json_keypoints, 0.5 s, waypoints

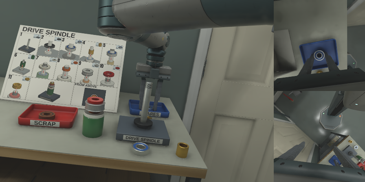R 372 -240 1244, 0 0 -100, 0 100 0, 128. L 677 23 902, 0 0 -100, -55 -84 0, 46. Base. Camera 79 562 1173, 76 -60 -26, -59 -80 13
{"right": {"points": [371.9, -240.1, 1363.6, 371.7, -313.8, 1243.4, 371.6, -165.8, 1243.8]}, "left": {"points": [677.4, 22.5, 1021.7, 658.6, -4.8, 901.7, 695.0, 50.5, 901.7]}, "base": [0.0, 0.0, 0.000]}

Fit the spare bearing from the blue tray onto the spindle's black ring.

{"right": {"points": [371.8, -239.1, 1363.8, 371.7, -312.9, 1243.7, 371.6, -164.9, 1243.9]}, "left": {"points": [665.7, 31.8, 1129.9, 650.9, 8.4, 1009.8, 681.5, 55.5, 1010.0]}, "base": [0.1, 0.1, -0.001]}
